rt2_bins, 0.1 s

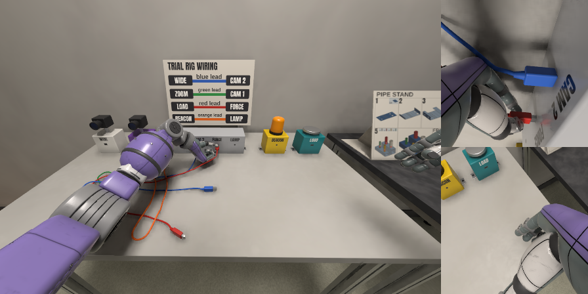R 418 -344 242, 5 66 -75, 61 -62 -50, 96, tips 15 -12 123, 21 106 124, 4 106 125, -13 107 122. L 748 25 50, 61 -78 -13, 27 6 96, 0, tips 12 -38 124, 17 -57 126, 6 -45 63, -10 -43 56. Base. Camera 202 1 391, 85 1 -52, 1 -100 0

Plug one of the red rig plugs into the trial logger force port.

0 128 128 128 128 128 128 0 128 128 128 128 128 128 128 128 128 128 128 128 128 128 128 128 128 128 254 129 126 127 129 130 127 128 128 128 128 128 128 128 128 128
